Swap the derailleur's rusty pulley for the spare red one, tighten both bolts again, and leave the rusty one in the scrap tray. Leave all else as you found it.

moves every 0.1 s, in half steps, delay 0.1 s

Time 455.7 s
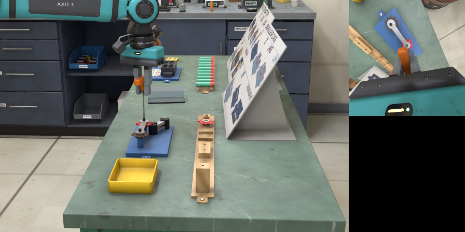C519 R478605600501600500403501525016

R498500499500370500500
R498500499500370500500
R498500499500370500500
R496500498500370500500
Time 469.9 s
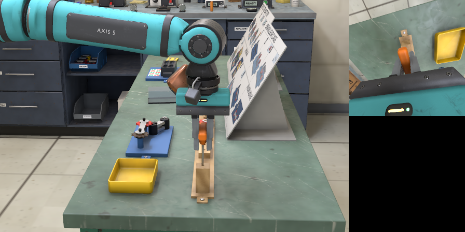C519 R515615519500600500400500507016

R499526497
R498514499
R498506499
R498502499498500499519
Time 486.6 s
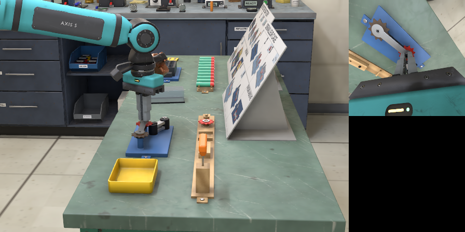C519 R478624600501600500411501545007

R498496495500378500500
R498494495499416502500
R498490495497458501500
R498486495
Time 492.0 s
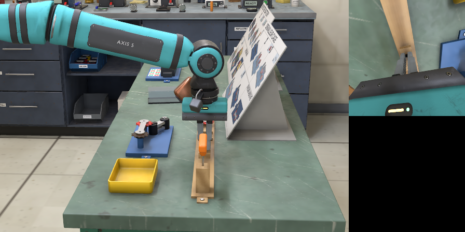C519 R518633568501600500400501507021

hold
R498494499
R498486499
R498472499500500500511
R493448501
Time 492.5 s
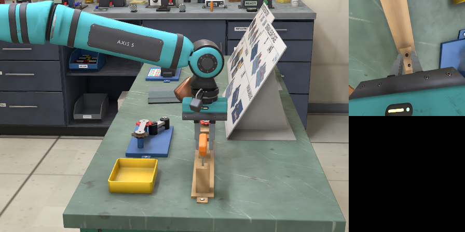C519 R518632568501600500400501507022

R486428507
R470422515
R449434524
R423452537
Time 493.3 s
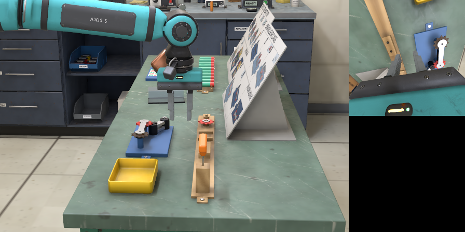C519 R498615578501600500400501507033

R396498556
R416504545
R440510533
R469516517
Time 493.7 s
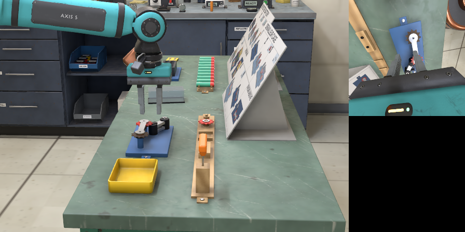C519 R480615588501600499400501507033

R484518506
R492514499
R494508500
hold
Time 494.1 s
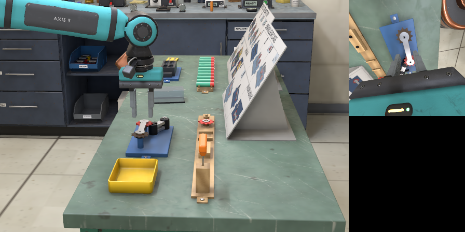C519 R477618589500600500400500507033

R497498501
hold
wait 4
R498512499
R498526499
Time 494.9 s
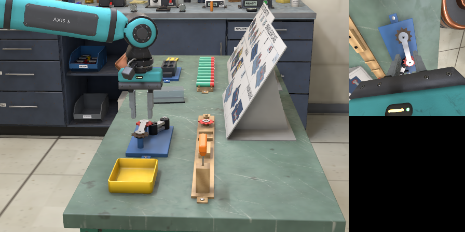C519 R477619589500600500400500507033

R498534499
R498532499
R498522499
R498512499
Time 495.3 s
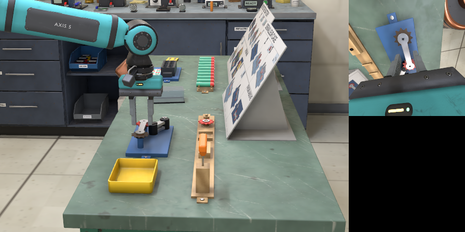C519 R477625589500600500400500507033

R498504499
R498502499
R498500499500500500467
hold
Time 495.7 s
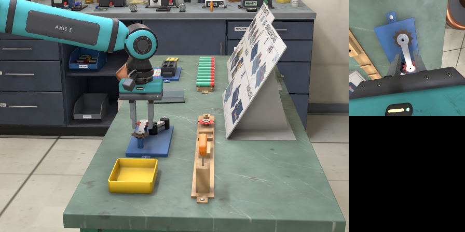C519 R477626589500600500400500507033

hold
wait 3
R499496497
R499492497
R499488497
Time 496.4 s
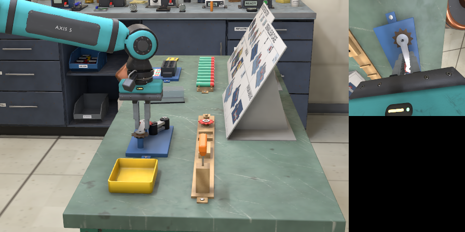C519 R477626589500600500400500507015

R499480497
R499470497
R502460501
R517456505
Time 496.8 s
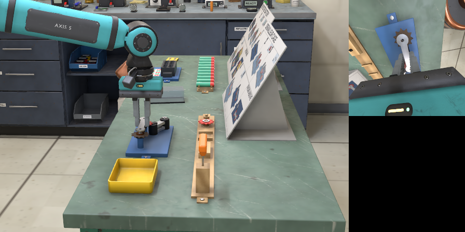C519 R477623589500600500400500507015

R537460509
R567470515
R592480519
R608488522
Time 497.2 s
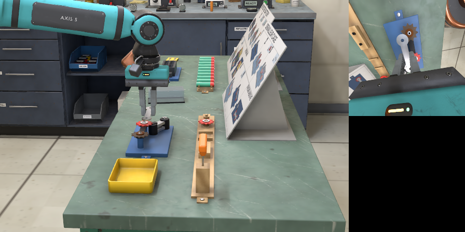C519 R485616591500600500400500507015

R616492523
R615502525
R612516523
R593536522
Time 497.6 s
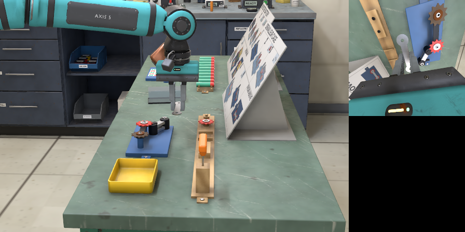C519 R507616596500600500400500507015

R571552517
R543566512
R526572505
R511562500
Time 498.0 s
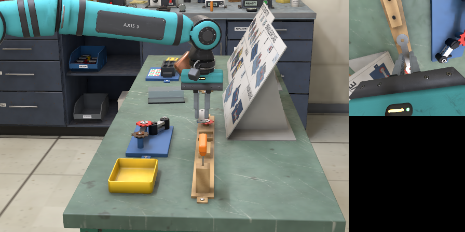C519 R519626599500600500400500507015

R503544499
R498526499
R497516501
R497510501
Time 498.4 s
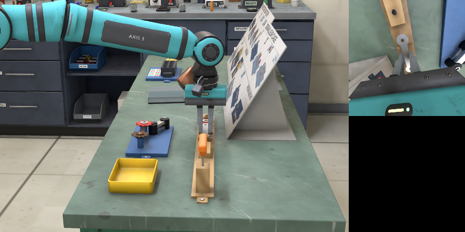C519 R520634600500600500400500507015

R497504501
R498500499
hold
hold
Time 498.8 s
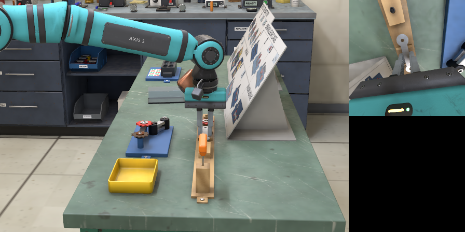C519 R520636600500600500400500507015

hold
R498496499500500500514
hold
hold
hold
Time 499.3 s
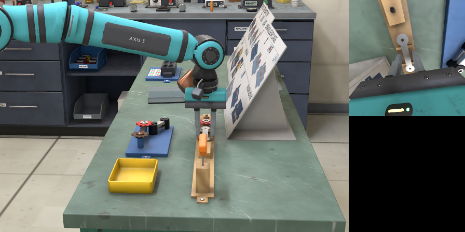C519 R520636600500600500400500507029

R499492497
R499482497
R497464497500500500535
R494440498500502500500
R485426494500504500500
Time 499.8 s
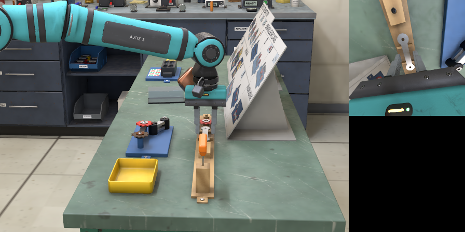C519 R520632600500600500400500507054

R471422488
R448434478500506500500
R427446471501506498500
R412464463500508500500
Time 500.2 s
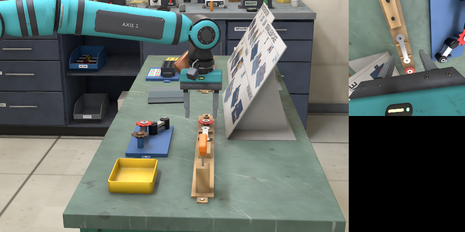C519 R514619598500600500401500510064

R400476453500508500500
R394486448500508500500
R390488447500508500500
R391490450500508500500
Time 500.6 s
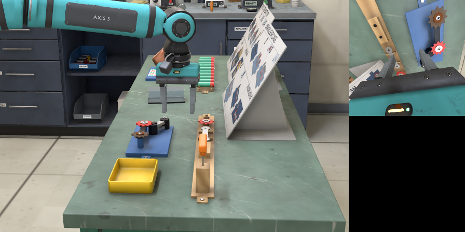C519 R497616589501600500401501515064

R397494450499508502500
R414500457499508502500
R437508469
R462514482500504500500
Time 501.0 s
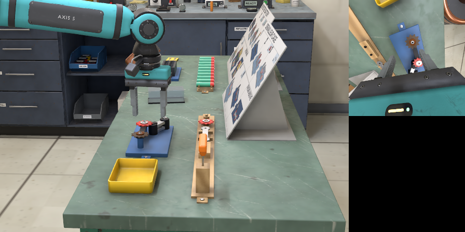C519 R479615581501600500402501520064

R481518490
R492516494
R497512497
R499506497
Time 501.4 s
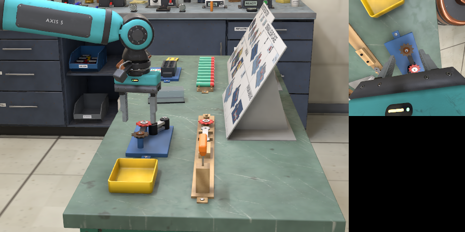C519 R476619579501600500402501521064

R500502500
R500500500
hold
hold
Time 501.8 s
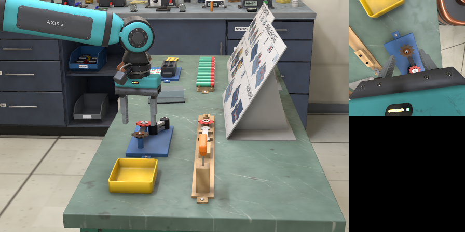C519 R476620579501600500402501521064

R498498499
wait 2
R498512499
R498526499
R498536499
R499534497
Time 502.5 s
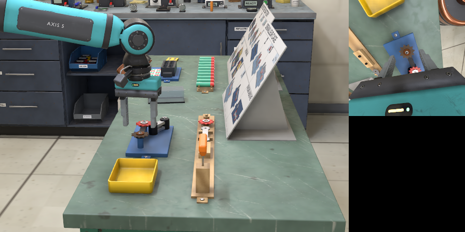C519 R476623579501600500402501521064

R499524497
R498512499
R498504499
hold
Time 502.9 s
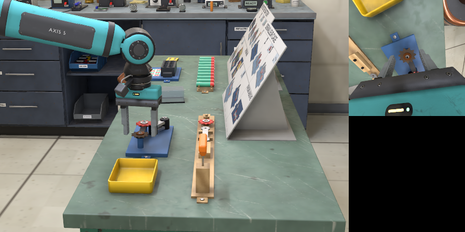C519 R476627579501600500402501521064

hold
R500498500500500500460
R498498499500500500460
R498498499500500500460
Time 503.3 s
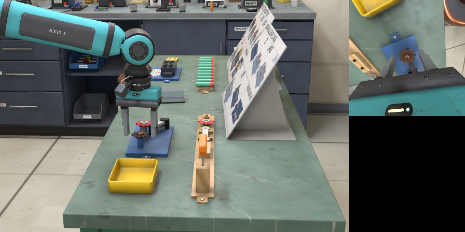C519 R476627579500600500402500521046

R500498500500500500490
R500498500500500500490
R500498500500500500490
hold
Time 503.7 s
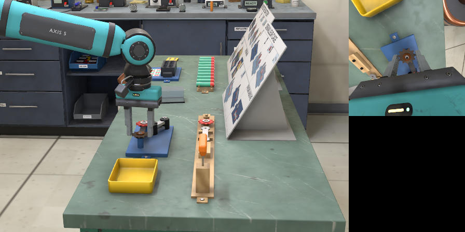C519 R476627579500600500402500521045

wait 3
R500494500
R499490502
R499484502
R497476501
R499464497501500498500
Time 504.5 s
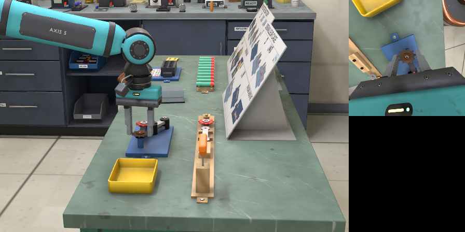C519 R476626579500600499402500521045

R498454488
R497452466
R495456439500502500500
R495464409
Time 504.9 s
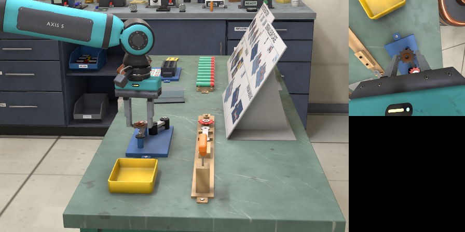C519 R476619575500600500402500521045

R495474385
R494490370498502499500
R496502366
R496516372
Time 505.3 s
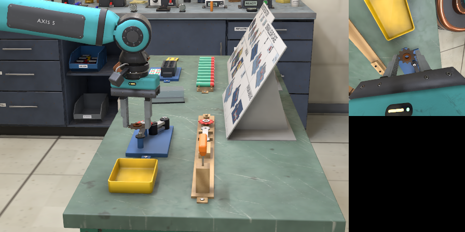C519 R476615555501600501403501522045

R493526384497502501500
R493536414
R493542445
R497538477
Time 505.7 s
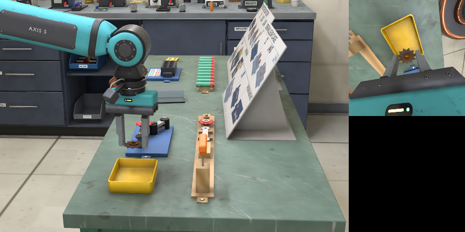C519 R475620536500600500403500523045

R497532492
R500520500
R500510500
R500504500
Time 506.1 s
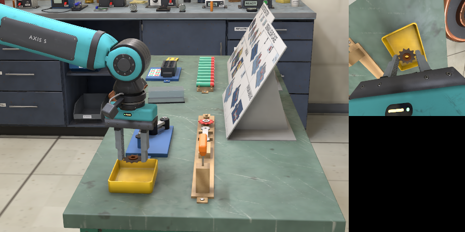C519 R475626534500600499403500523045

hold
hold
hold
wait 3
R500520500
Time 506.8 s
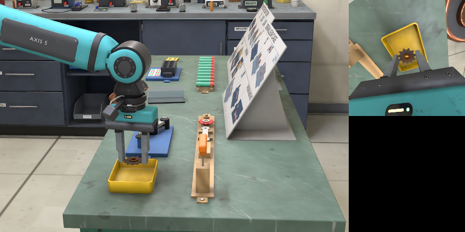C519 R475626534500600499403500523045

R500540500
R502552501
R499546502
R498534504
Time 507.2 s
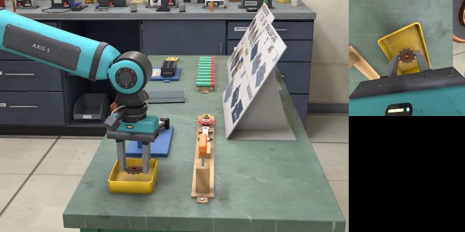C519 R476634534500600499403500523045

R497524503
hold
R497506501
hold
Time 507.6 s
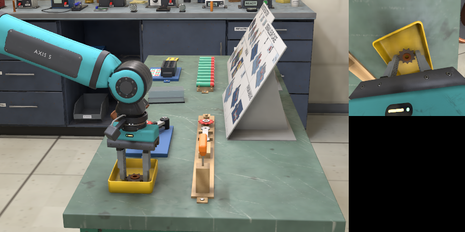C519 R476638534500600499403501523045

R497502501500502500514
R497502501500502500508
hold
hold
hold
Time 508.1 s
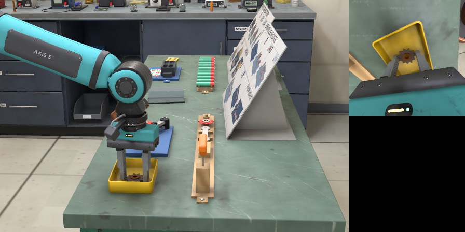C519 R476638534500600499403500524053

R498498499
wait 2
R499486502
R499470502500500500511
R497440503
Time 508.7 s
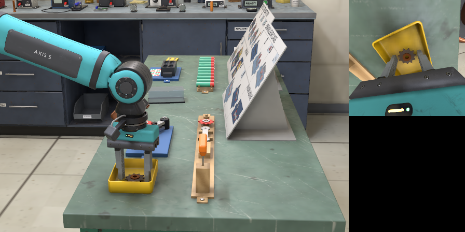C519 R476636534500600499403500524057

R497416507
R506408522500498500500
R520418541
R535440565
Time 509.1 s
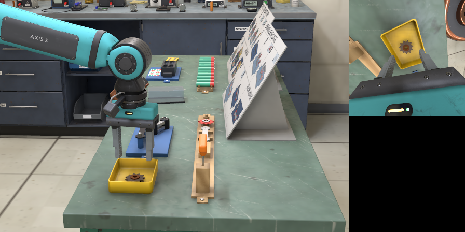C519 R477621538500600499403501524064

R544458586
R552476602
R555486610
R558494614501498498500
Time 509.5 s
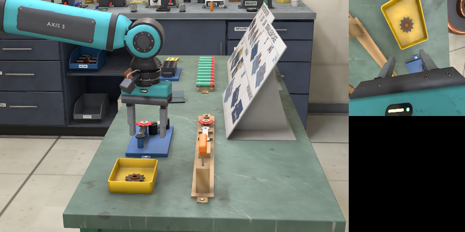C519 R486616555500600499403500524064

R560500615
R564498616
R565498619
R564496621
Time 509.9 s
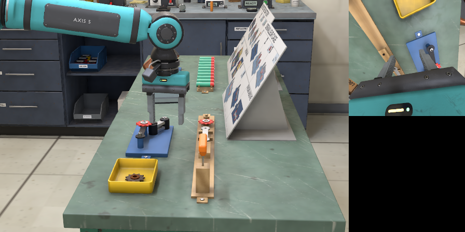C519 R497616576500600499403501523064

R560496619503498499500
R559496616
R560496615
R562496615
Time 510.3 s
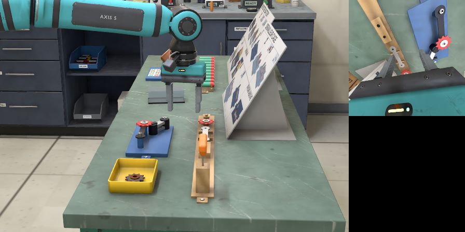C519 R508615597500600499402501522064

R562500615
R558512609500498500500
R551528595
R536544569
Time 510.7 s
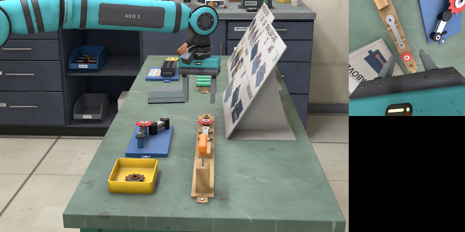C519 R519617618500600499402500521064

R521554544
R507548520503500499500
R500536506
R498520499
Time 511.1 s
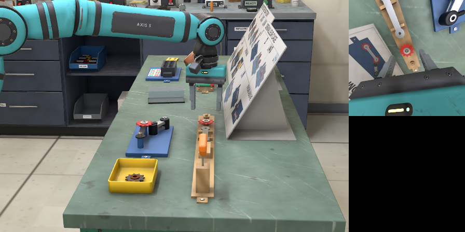C519 R522626624500600499402500521064

R497510497
hold
R498498499
hold
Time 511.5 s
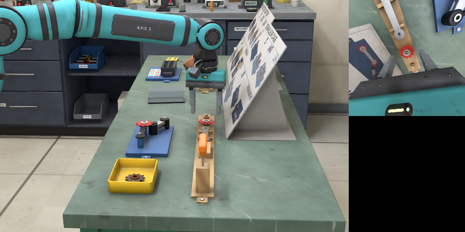C519 R522628623500600500402500521064

R499496502
hold
hold
hold
R501510498
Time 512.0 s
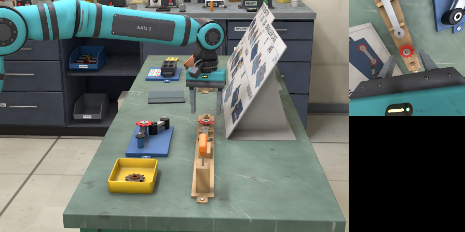C519 R522628624500600500402500521064

R503524499
R503534499
R500532500
R498520499
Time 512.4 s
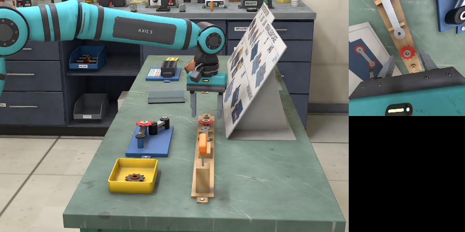C519 R523633624500600500402500521064

R498510499
R497502497
R497500497
R497498497500500500460
